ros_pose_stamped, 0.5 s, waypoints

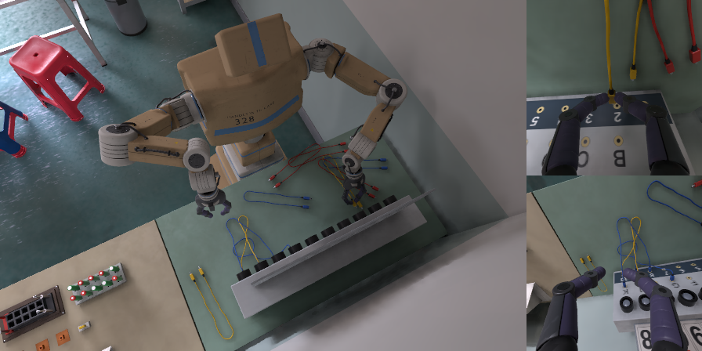R 370 -299 1083, 20 -5 -98, 26 97 0, 25, tips 0 -21 146, 0 21 146. L 516 226 873, 50 -3 -87, 6 100 0, 6, tips 0 8 144, 0 -15 144. Base. Camera 663 -278 2144, -31 16 -94, 45 89 1
right_pose: {position: {x: 0.3701, y: -0.2987, z: 1.0828}, orientation: {x: 0.129, y: 0.986, z: -0.013, w: 0.103}}
right_gripper: {position: 0.0251}
right_thumb: {thumb_x: 0.0000, thumb_y: -0.0211, thumb_z: 0.1462}
right_index: {index_x: 0.0000, index_y: 0.0206, index_z: 0.1464}
left_pose: {position: {x: 0.5163, y: 0.2260, z: 0.8733}, orientation: {x: 0.027, y: 0.966, z: -0.007, w: 0.257}}
left_gripper: {position: 0.0059}
left_thumb: {thumb_x: 0.0000, thumb_y: 0.0078, thumb_z: 0.1441}
left_index: {index_x: 0.0000, index_y: -0.0147, index_z: 0.1443}
base: {forward: 0.0000, left: 0.0000, turn_left: 0.000}

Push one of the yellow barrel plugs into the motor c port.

right_pose: {position: {x: 0.3700, y: -0.2983, z: 1.0829}, orientation: {x: 0.129, y: 0.986, z: -0.013, w: 0.103}}
right_gripper: {position: 0.0254}
right_thumb: {thumb_x: 0.0000, thumb_y: -0.0216, thumb_z: 0.1462}
left_pose: {position: {x: 0.5099, y: 0.2135, z: 0.9312}, orientation: {x: 0.023, y: 0.966, z: -0.007, w: 0.258}}
left_gripper: {position: 0.0000}
left_thumb: {thumb_x: 0.0000, thumb_y: -0.0084, thumb_z: 0.1356}
left_index: {index_x: 0.0000, index_y: 0.0083, index_z: 0.1320}
base: {forward: -0.0002, left: 0.0000, turn_left: 0.000}
